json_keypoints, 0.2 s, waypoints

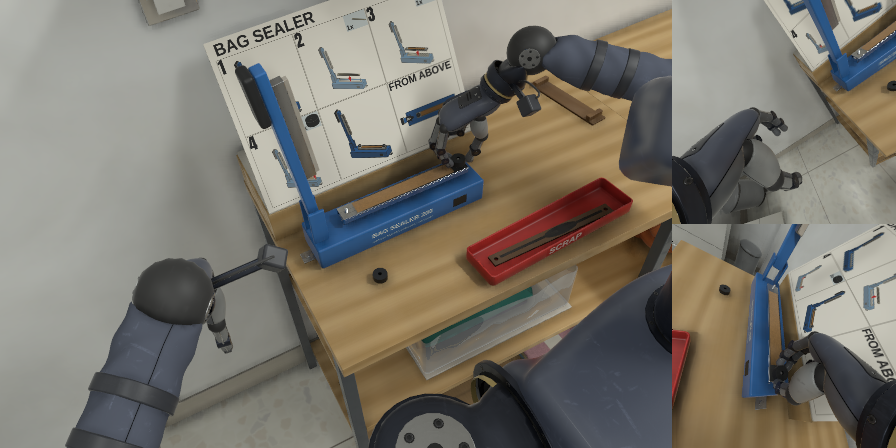R 581 -129 89, -1 0 -100, 44 90 -1, 20, tips 14 31 124, 24 65 125, 7 66 125, -10 40 64, -21 39 57. L 398 357 184, 0 0 -100, -100 0 0, 70, tips 15 -5 124, 24 -89 125, 7 -89 125, -10 -40 66, -21 -39 60. Base. Camera -74 310 810, 64 -19 -74, -41 -90 -12
{"right": {"points": [581.4, -128.4, 209.1, 571.9, -146.4, 89.2, 589.3, -111.0, 89.0], "thumb": [14.0, 31.0, 123.6], "index": [23.7, 65.3, 124.8], "middle": [6.6, 65.7, 125.0], "ring": [-9.8, 40.2, 64.1], "little": [-21.1, 39.3, 57.4]}, "left": {"points": [397.9, 356.4, 303.9, 352.9, 356.6, 184.0, 442.4, 356.5, 183.8], "thumb": [14.7, -4.6, 123.9], "index": [23.8, -88.9, 125.1], "middle": [6.6, -89.3, 125.0], "ring": [-9.7, -40.2, 66.1], "little": [-21.5, -38.8, 59.7]}, "base": [0.0, 0.0, 0.000]}

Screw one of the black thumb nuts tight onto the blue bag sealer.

{"right": {"points": [581.3, -127.6, 209.4, 571.2, -135.6, 89.5, 589.8, -119.6, 89.4], "thumb": [15.9, 39.2, 121.4], "index": [22.7, 61.6, 124.0], "middle": [6.4, 60.3, 123.3], "ring": [-9.8, 40.2, 61.2], "little": [-20.7, 39.3, 56.2]}, "left": {"points": [398.3, 356.9, 303.6, 353.2, 357.0, 183.7, 442.9, 356.9, 183.5], "thumb": [14.6, -4.5, 123.9], "index": [23.7, -88.3, 125.1], "middle": [6.6, -88.8, 125.0], "ring": [-9.7, -39.9, 65.7], "little": [-21.1, -38.9, 59.2]}}
